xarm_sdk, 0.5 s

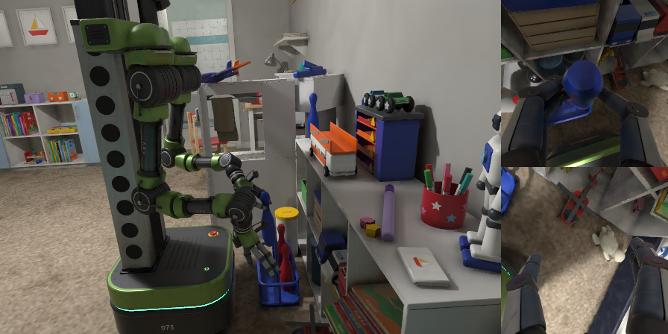R 363 -321 379, 38 -19 -90, 48 -79 37, 126, tips 0 -75 146, 12 74 147, -12 74 147. L 394 -18 457, 70 -21 -68, -31 -95 -2, 23, tips 0 19 144, 12 -21 146, -12 -21 146. Camera 350 -1197 998, 0 95 -30, 100 -1 -6
right.set_servo_cartesian([362.8, -321.5, 379.2, 157.5, -12.2, 36.4])
right.set_gripper_position(850)
right.move_thumb(0.0, -74.9, 145.6)
right.move_index(11.5, 73.7, 146.7)
right.move_middle(-11.5, 73.7, 146.7)
left.set_servo_cartesian([394.4, -17.5, 457.2, -178.6, -47.1, -19.0])
left.set_gripper_position(157)
left.move_thumb(0.0, 19.1, 144.3)
left.move_index(11.5, -21.2, 146.0)
left.move_middle(-11.5, -21.3, 146.2)

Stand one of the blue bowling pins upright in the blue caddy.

right.move_index(11.5, 73.6, 146.8)
right.move_middle(-11.5, 73.6, 146.8)
left.set_servo_cartesian([398.2, -17.9, 330.3, -177.2, -44.1, -20.2])
left.set_gripper_position(56)
left.move_thumb(0.0, 6.5, 139.8)
left.move_index(11.5, -9.7, 142.3)
left.move_middle(-11.5, -9.4, 142.3)
